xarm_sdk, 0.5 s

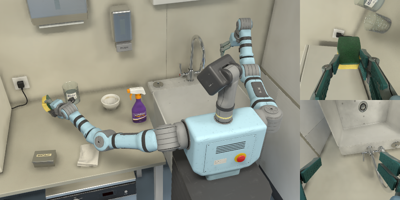R 599 -324 1198, 42 -8 -90, 20 98 0, 120. L 586 669 1049, 81 44 -38, -23 -35 -91, 45. Camera -833 472 2077, 78 -18 -60, -24 -97 -2
right.set_servo_cartesian([599.1, -324.1, 1198.4, 180.0, 25.6, 168.7])
right.set_gripper_position(849)
left.set_servo_cartesian([586.2, 669.2, 1049.4, -112.8, -10.5, -56.8])
left.set_gripper_position(319)

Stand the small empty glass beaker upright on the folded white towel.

right.set_servo_cartesian([598.6, -325.1, 1199.4, 179.7, 25.6, 168.3])
right.set_gripper_position(850)
left.set_servo_cartesian([635.1, 675.4, 1131.2, -98.5, -3.1, -50.2])
left.set_gripper_position(313)
